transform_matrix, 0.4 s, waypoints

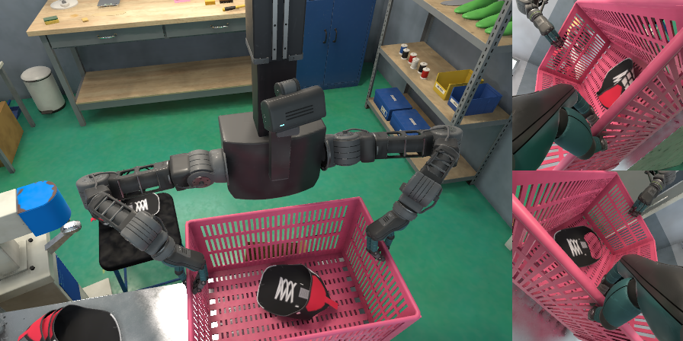R 397 -304 1046, 34 -7 -94, 0 100 -8, 2, tips 15 37 124, 20 54 125, 5 53 124, -13 51 120. L 397 234 1041, 34 7 -94, 2 100 8, 2, tips 15 -36 124, 21 -53 125, 3 -52 124, -13 -51 120. Base. Camera 892 -201 1937, -70 11 -70, 18 98 -2
right matrix: -0.940 0.000 0.342 0.397 -0.026 0.997 -0.072 -0.304 -0.341 -0.076 -0.937 1.046; gripper: 0.002; thumb: 0.015 0.037 0.124; index: 0.020 0.054 0.125; middle: 0.005 0.053 0.124; ring: -0.013 0.051 0.120
left matrix: -0.941 0.022 0.338 0.397 0.047 0.997 0.065 0.234 -0.335 0.077 -0.939 1.041; gripper: 0.002; thumb: 0.015 -0.036 0.124; index: 0.021 -0.053 0.125; middle: 0.003 -0.052 0.124; ring: -0.013 -0.051 0.120
base: 0.000 0.000 0.000

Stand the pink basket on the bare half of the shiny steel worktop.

right matrix: -0.937 0.004 0.348 0.409 -0.023 0.997 -0.072 -0.314 -0.347 -0.076 -0.935 1.021; gripper: 0.000; thumb: 0.018 0.078 0.100; index: 0.020 0.034 0.115; middle: 0.005 0.041 0.117; ring: -0.012 0.044 0.117
left matrix: -0.939 0.018 0.343 0.409 0.044 0.997 0.067 0.224 -0.341 0.078 -0.937 1.017; gripper: 0.000; thumb: 0.019 -0.078 0.100; index: 0.019 -0.029 0.112; middle: 0.005 -0.041 0.118; ring: -0.012 -0.048 0.119
